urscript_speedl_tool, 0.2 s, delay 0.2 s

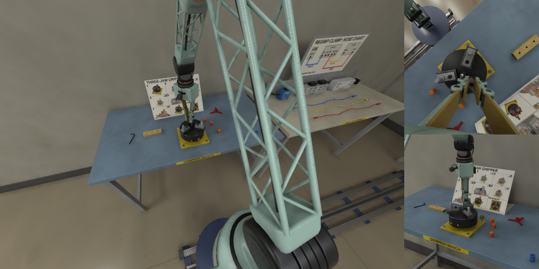R -86 598 689, 1 100 0, -84 1 54, 19. Camera 745, 0 74 67, 100 0 0

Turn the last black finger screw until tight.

speedl(in_tool([-0.001, -0.015, 0.001, 0.00, -0.02, -1.49]), a=5)
rq_move(228)
